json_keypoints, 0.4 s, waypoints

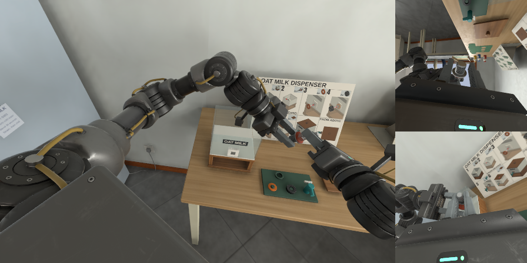R 552 4 322, 73 67 -14, 51 -67 -54, 14. L 553 41 287, 18 -80 -58, 98 11 16, 36. Base. Camera 115 50 655, 56 43 -71, 61 -79 0
{"right": {"points": [464.6, -76.6, 338.0, 543.5, 15.0, 330.6, 560.7, -7.4, 312.5]}, "left": {"points": [530.6, 136.5, 356.2, 580.1, 44.2, 291.4, 525.4, 37.9, 282.6]}, "base": [0.0, 0.0, 0.000]}

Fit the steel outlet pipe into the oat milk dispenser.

{"right": {"points": [464.5, -76.7, 338.1, 546.9, 10.4, 327.1, 557.2, -2.9, 316.3]}, "left": {"points": [530.2, 136.4, 355.7, 562.3, 42.1, 288.1, 542.6, 39.8, 285.0]}}
